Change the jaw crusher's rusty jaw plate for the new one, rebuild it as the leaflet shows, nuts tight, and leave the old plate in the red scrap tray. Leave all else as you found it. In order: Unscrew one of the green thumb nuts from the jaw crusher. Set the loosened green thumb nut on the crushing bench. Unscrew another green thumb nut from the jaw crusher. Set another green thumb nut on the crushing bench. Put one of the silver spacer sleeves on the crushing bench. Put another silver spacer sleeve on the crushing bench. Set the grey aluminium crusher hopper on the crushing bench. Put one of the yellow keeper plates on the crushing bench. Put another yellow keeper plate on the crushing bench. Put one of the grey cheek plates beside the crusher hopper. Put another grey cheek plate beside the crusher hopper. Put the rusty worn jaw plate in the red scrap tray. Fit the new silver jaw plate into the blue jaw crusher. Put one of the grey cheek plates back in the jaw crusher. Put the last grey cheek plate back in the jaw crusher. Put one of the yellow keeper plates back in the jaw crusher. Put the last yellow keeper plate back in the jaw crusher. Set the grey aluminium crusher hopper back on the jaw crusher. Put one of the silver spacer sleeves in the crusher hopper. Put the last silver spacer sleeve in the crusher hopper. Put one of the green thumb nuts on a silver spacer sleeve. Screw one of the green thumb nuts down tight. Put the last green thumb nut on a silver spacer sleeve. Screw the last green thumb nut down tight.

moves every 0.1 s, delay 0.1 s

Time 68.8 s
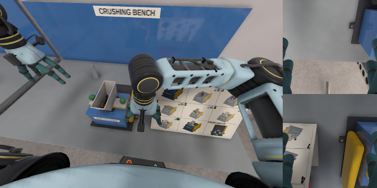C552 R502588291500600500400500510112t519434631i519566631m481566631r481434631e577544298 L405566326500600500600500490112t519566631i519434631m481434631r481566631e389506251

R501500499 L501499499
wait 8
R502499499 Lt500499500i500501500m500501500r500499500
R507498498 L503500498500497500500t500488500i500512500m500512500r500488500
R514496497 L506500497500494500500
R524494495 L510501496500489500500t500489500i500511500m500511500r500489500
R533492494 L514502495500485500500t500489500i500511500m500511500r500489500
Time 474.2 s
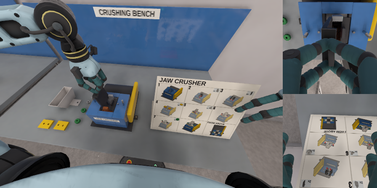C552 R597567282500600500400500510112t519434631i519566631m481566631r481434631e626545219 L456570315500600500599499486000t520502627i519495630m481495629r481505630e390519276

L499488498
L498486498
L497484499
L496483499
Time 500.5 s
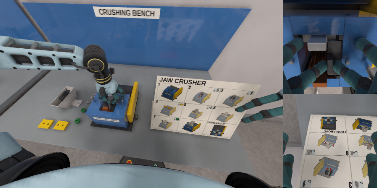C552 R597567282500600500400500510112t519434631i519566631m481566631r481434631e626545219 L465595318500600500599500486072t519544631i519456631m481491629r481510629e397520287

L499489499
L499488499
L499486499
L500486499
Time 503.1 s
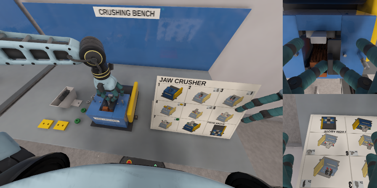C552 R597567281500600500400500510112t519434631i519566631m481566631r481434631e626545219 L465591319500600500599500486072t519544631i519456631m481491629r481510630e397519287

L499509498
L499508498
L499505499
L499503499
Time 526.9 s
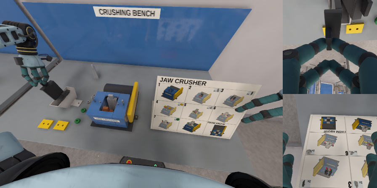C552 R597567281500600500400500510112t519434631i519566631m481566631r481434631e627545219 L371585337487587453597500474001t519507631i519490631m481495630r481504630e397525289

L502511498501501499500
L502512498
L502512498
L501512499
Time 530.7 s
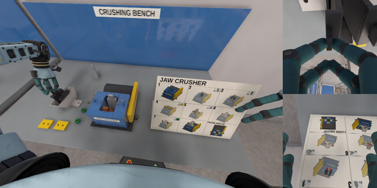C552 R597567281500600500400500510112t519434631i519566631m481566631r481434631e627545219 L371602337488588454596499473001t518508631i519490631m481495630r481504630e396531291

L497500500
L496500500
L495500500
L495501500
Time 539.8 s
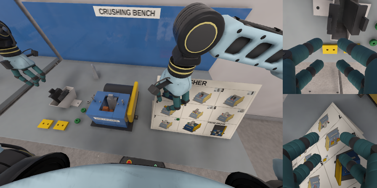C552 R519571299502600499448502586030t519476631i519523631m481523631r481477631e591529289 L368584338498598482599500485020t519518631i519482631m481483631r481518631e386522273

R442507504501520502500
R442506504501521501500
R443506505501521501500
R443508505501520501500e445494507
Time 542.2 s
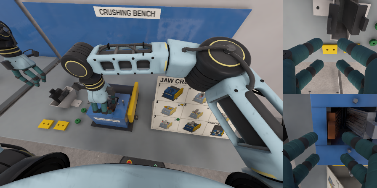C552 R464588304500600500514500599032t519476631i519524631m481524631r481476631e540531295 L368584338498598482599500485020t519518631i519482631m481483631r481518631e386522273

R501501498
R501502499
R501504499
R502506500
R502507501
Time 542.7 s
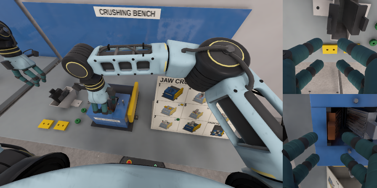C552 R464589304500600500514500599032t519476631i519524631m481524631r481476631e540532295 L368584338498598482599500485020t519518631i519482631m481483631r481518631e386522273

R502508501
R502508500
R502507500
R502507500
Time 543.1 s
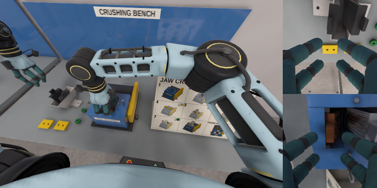C552 R464592305500600500514500599032t519476631i519524631m481524631r481476631e540533295 L368584338498598482599500485020t519518631i519482631m481483631r481518631e386522273

R501507500
R501508499
R501508499
R501507499
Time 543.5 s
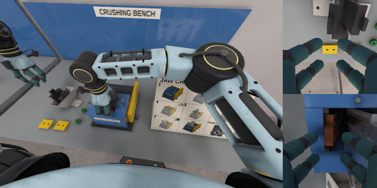C552 R464594305500600500514500599032t519476631i519524631m481524631r481476631e540534296 L368584338498598482599500485020t519518631i519482631m481483631r481518631e386522273

R501506499
R501504498
hold
hold
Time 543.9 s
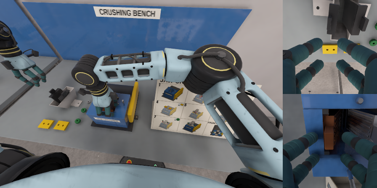C552 R464596305500600500514500599032t519476631i519524631m481525631r481476631e540535296 L368584338498598482599500485020t519518631i519482631m481483631r481518631e386522273

hold
Rt500505500i500495500m500495500r500505500
hold
R501501499t500505500i500495500m500495500r500505500
Rt500505500i500495500m500495500r500505500
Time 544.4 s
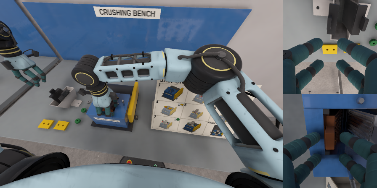C552 R464596305500600500514500599024t519480631i519520631m481521631r481480631e540535296 L368584338498598482599500485020t519518631i519482631m481483631r481518631e386523273

Rt500505500i500495500m500495500r500505500
Rt500505500i500495500m500495500r500505500
Rt500505500i500495500m500495500r500505500
Rt500505500i500495500m500495500r500505500
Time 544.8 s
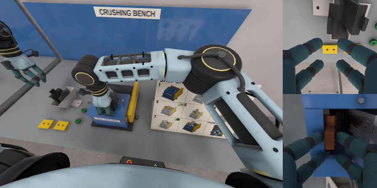C552 R464596305500600500514500599013t519486631i519515631m481516631r481485631e540535296 L368584338498598482599500485020t519518631i519482631m481483631r481518631e386523273

Rt500505500i500495500m500495500r500505500
Rt500503500i500499500m500495500r500505500
Rt500500499m500495500r500505500
Rm500495500r500505500
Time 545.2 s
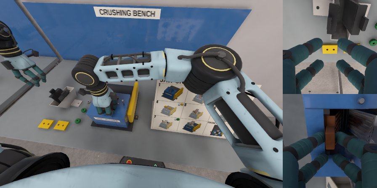C552 R464596305500600499514501599010t519488631i519514632m481510631r481491631e540535296 L368584338498598482599500485020t519518631i519482631m481483631r481518631e386523273

Rm500495500r500505500
R501500499m500495500r500501500
R501499499t500506498i500490496m500493496r500508496
hold
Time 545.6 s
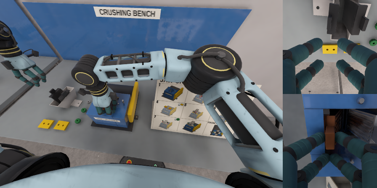C552 R464596305500600499514500599009t519488631i519513631m481506631r481493631e540535296 L368584338498598482599500485020t519518631i519482631m481483631r481518631e386523273

Rt500506498i500489496m500493496r500509496
Rt500506498i500489496m500492496r500510496
Rt500507497i500488495m500491495r500511495
Rt500508497i500487494m500489495r500512494
Rt500509497i500486494m500488495r500513494
Rt500510496i500484493m500487494r500514493
Ri500483492m500486492r500515492
Rt500511495i500482491m500484491r500516491
hold
Rt500512494i500480490m500483490r500518489
Rt500513494i500479489m500481490r500519489
Rt500514493i500477488m500480488r500520488
Ri500476488m500479488r500521488
Rt500515493i500475487m500478487r500522487
Rt500516492i500474486m500477486r500523485
Rt500517492i500473485m500476485r500524485
Rt500517491i500472484m500475484r500525483
Rt500518491i500471483m500474483r500526483
Rt500519490i500470482m500473482r500527482
Ri500469481m500472481r500528481
R501497499t500520489i500468480m500471480r500529479
R501496499
R501493499t500522488i500467478m500470478r500531477
R501490499t500522487i500466477m500469477
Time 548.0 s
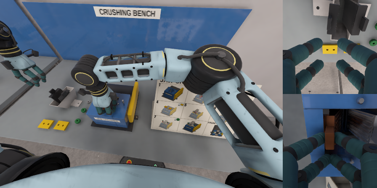C552 R464596305501600500514500599006t519489630i519511631m481505630r481495630e540535296 L368584338498598482599500485020t519518631i519482631m481483631r481518631e386522272

R501486499t500523487i500465476m500468476r500532475
R502484498t500524486i500464475m500467475r500533474
R502483499i500463474m500467474r500534473
R502480499t500525485i500462473m500466473r500535472
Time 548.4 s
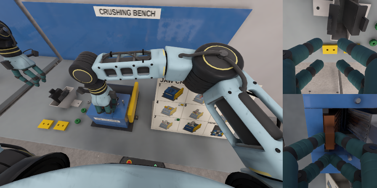C552 R464593305501600500514500599005t519490630i519511631m481505630r481496630e541533295 L368584338498598482599500485020t519518631i519482631m481483631r481518631e386522272

R501480500i500461472m500465472r500535471
R501480499t500526484i500461470m500464471r500536470
R501482498t500527483i500460469m500464470r500537469
R500483498i500459468m500463469r500537468
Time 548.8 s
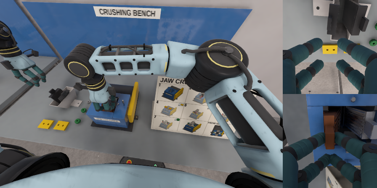C552 R464588305501600499514500599005t519490630i519511631m481505630r481496630e541531295 L368584338498598482599500485020t519518631i519482631m481483631r481518631e386522272

R500484498t500528482i500459467m500462467r500538466
R500485498t500528481i500458465m500462466r500539465
R501487498t500529481i500457464m500461465r500539464
R502489498t500529480i500457463m500461464r500540463
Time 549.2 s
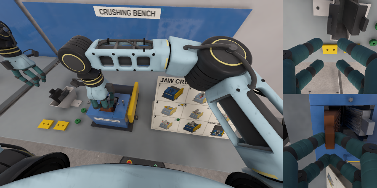C552 R464583305501600499514500599005t519490630i519511631m481505630r481496630e540530294 L368584338498598482599500485020t519518631i519482631m481483631r481518631e386522272

R502491498
hold
hold
hold
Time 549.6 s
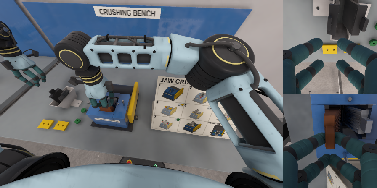C552 R464582305501600500514500599005t519490630i519511631m481505630r481496630e540530294 L368584338498598482599500485020t519518631i519482631m481483631r481518631e386522272

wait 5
R502489497
R501481497
R501470498
R501462498
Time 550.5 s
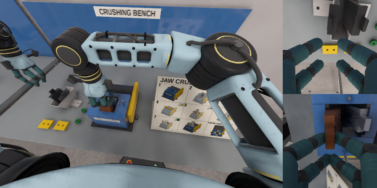C552 R464578305501600500514500599005t519490629i519511631m481505630r481496630e540528293 L368584338498598482599500485020t519518631i519482631m481483631r481518631e386522272

R502454498e496482491
R503450499
R508450505i500456462m500460463r500540462
R514455512
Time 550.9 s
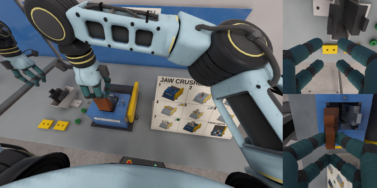C552 R465563305501600500514500599005t519490629i519511631m481505630r481496630e539522291 L368584338498598482599500485020t519518631i519482631m481483631r481518631e386522272

R522469523
R529482530e516496503
R533492535
R534496536
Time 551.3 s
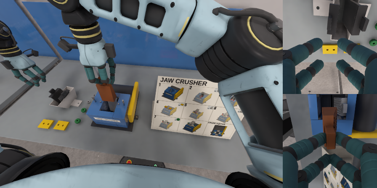C552 R473556315501600499514501599005t519490629i519511631m481505630r481496630e544520291 L368584338498598482599500485020t519518631i519482631m481483631r481518631e386522272

R533498535
R533498535
R533499535e515503504
R534499536
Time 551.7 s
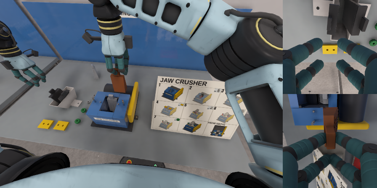C552 R484557327501600499514501599005t519490629i519511631m481505630r481496630e550522293 L368584338498598482599500485020t519518631i519482631m481483631r481518631e386522272

R534499536
R534499535
R534500532
R535501531t500528482i500456460
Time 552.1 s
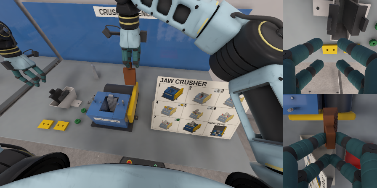C552 R495558339501600499514501599005t519490629i519511631m481505630r481496630e554524295 L368584338498598482599500485020t519518631i519482631m481483631r481518631e386523272

R537502530
R538504529
R539506529
R539509528
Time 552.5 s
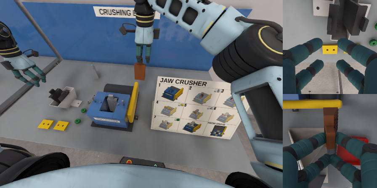C552 R507561350501600499514501599005t519490629i519511631m481505630r481496630e558526296 L368584337498598482599500485020t519518631i519482631m481483631r481518631e386523272

R540511525e512507501
R542513521
R544515517
R545516514
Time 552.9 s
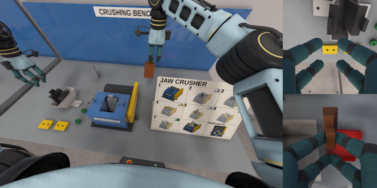C552 R520566358501600499514501599005t519490629i519511631m481505630r481496630e563529296 L368584337498598482599500485020t519518631i519482631m481483631r481518631e386523272

R545519510
R544521507e528511499
R543521505
R543521504
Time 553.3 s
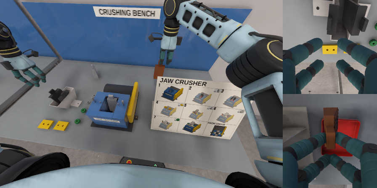C552 R535574362501600499514500599005t519490629i519511631m481505630r481496630e573533296 L368584337498598482599500485020t519518631i519482631m481483631r481518631e386523272

R544519504
R544519504
R541516503e520508495
R536514502
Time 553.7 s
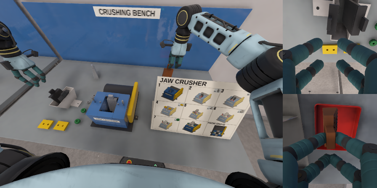C552 R549582364501600499514501599005t519490629i519511631m481505630r481496630e582537295 L368584337498598482599500485020t519518631i519482631m481483631r481518631e385523272

R528510501
R520506500
R512502499
hold
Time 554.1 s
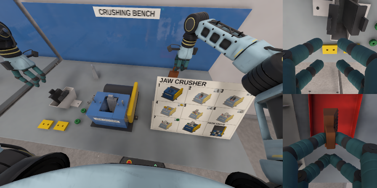C552 R557586365501600499514501599005t519490629i519511631m481505630r481496630e585539293 L368584337498598482599500485020t519518631i519482631m481483631r481518631e385523272

R502497498
hold
hold
hold
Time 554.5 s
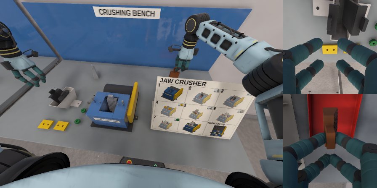C552 R557586365501600499514500599005t519490629i519511631m481505630r481496630e586539293 L368584337498598482599500485020t519518631i519482631m481483631r481518631e385523272

hold
R500495497
hold
hold
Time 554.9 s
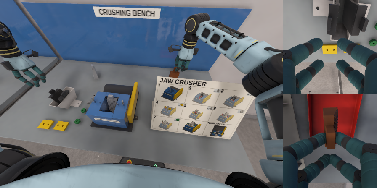C552 R557586365501600499514500599005t519490629i519511631m481505630r481496630e586539293 L368584337498598482599500485020t519518631i519482631m481483631r481518631e385523272

hold
R500499498t500528483i500455459
R501504497
R502512498
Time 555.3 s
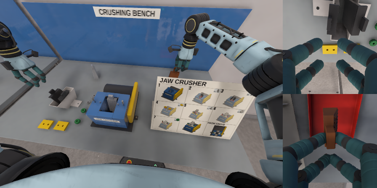C552 R557587365501600499514500599005t519490629i519511631m481505630r481496630e586539293 L368584337498598482599500485020t519518631i519482631m481483631r481518631e385523272

R503518498
R504522499
R505523499
R505521499
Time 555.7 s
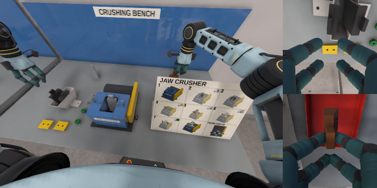C552 R558595365501600499514501599005t519490629i519511631m481505630r481496630e587543293 L368584337498598482599500485020t519518631i519482631m481483631r481518631e385523272

R504518498e500508501
R503512498501500502500
R502508498
hold
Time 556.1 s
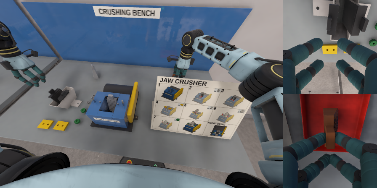C552 R559601365500600500514500599005t519490629i519511631m481505630r481496630e588545293 L368584337498598482599500485020t519518631i519482631m481483631r481518631e385522272

hold
hold
hold
hold
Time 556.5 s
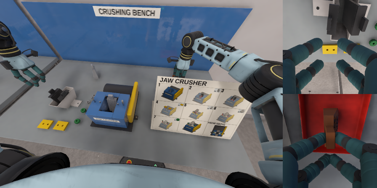C552 R559602365500600500514500599005t519490629i519511631m481505630r481496630e588545293 L368584337498598482599500485020t519518631i519482631m481483631r481518631e385522272

R500497498
R500498498
R501500498
R501500497
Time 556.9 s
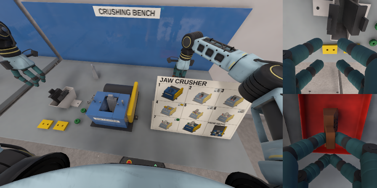C552 R559603365500600500514500599005t519490629i519511631m481505630r481496630e588546293 L368584337498598482599500485020t519518631i519482631m481483631r481518631e386522272

R500500497
R500499497
R500499498
R501499498
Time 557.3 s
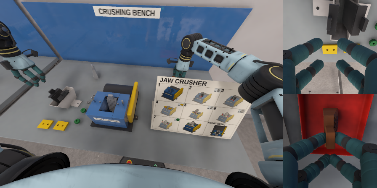C552 R559604365500600500514500599005t519490629i519511631m481505630r481496630e588546293 L368584337498598482599500485020t519518631i519482631m481483631r481518631e385522272

R501500498
R501501498
R501496498
hold
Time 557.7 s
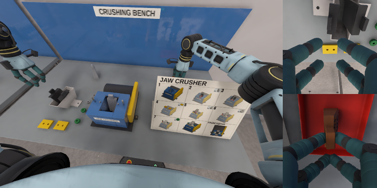C552 R559604365500600500514500599005t519490629i519511631m481505630r481496630e588547294 L368584338498598482599500485020t519518631i519482631m481483631r481518631e386523272

hold
hold
hold
hold
R501497497
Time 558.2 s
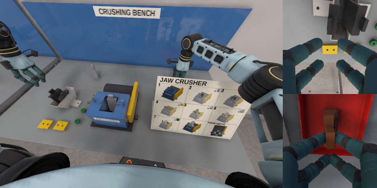C552 R559604365500600500514500599005t519490629i519511631m481505630r481496630e588547293 L368584337498598482599500485020t519518631i519482631m481483631r481518631e386522272

R501497496
R501498495
R501498494
R500499494
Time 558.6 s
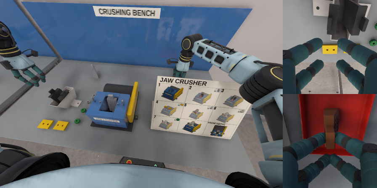C552 R559604364500600500514500599005t519490629i519511631m481505630r481496630e589547293 L368584337498598482599500485020t519518631i519482631m481483631r481518631e386522272

R500499495
hold
R501498497
hold
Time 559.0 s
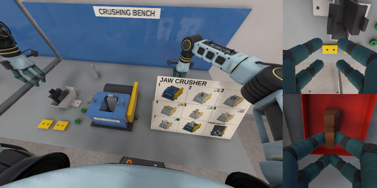C552 R559604363500600500514500599005t519490630i519511631m481505630r481496630e590547292 L368584338498598482599500485020t519518631i519482631m481483631r481518631e386523272

R501498498
hold
hold
R501496498
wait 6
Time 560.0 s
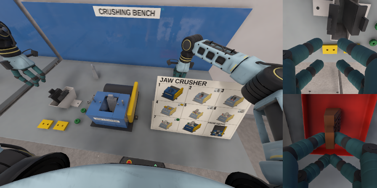C552 R559604363500600500514500599005t519490630i519511631m481505630r481496630e590547292 L368584337498598482599500485020t519518631i519482631m481483631r481518631e386522272

hold
R501499498t500521489i500465474m500469477r500531476
Rt500506498i500488495m500490495r500510495
Rt500499500i500501500m500501500r500499500
R501499498500500500500t500497500i500503500m500503500r500497500
Rt500495500i500505500m500506500r500494500
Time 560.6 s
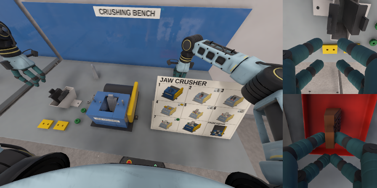C552 R559604363500600500514500599010t519487630i519513632m481507630r481493630e590547293 L368584338498598482599500485020t519518631i519482631m481483631r481518631e386523272

Rt500483500i500515499m500518500r500482500
Rt500486501m500517501r500482501
Rt500492501i500510500m500514501
Rt500499500i500503500r500493500
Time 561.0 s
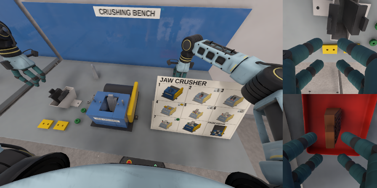C552 R559604363500600500514500599037t519473631i519526631m481523631r481477631e590547293 L368584338498598482599500485020t519518631i519482631m481483631r481518631e386523272

hold
Rr500498500
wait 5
R501500499
R501500500
hold
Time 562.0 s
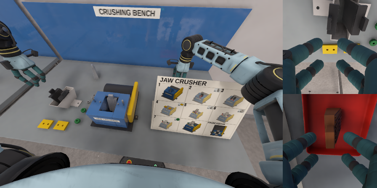C552 R559604363500600500514500599037t519474631i519527631m481526631r481474631e590547293 L368584338498598482599500485020t519518631i519482631m481483631r481518631e386523272

hold
hold
R501493499
R501484499
R501471499
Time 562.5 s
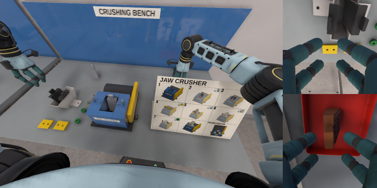C552 R559603364500600500514500599037t519474631i519527631m481526631r481474631e590546293 L368584338498598482599500485020t519518631i519482631m481483631r481518631e386523272

R501460498
R503451495
R506446490500498499500
R509445485499497499500e505475493
